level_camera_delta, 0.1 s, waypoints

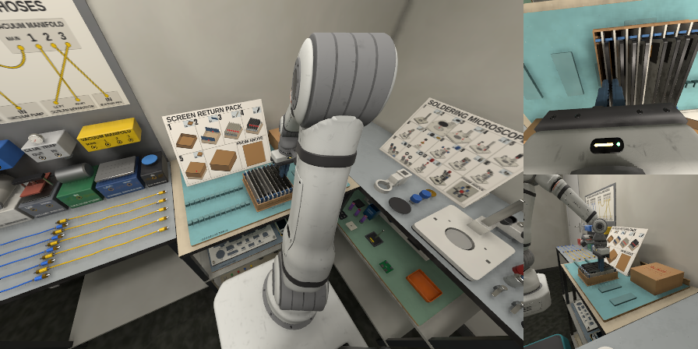R 91 532 512, -3 100 -1, -92 -3 -39, 6. Base. Head -23 46. Camera 612, 0 72 69, 100 0 0

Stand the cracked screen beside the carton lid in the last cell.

R500499500500500500514
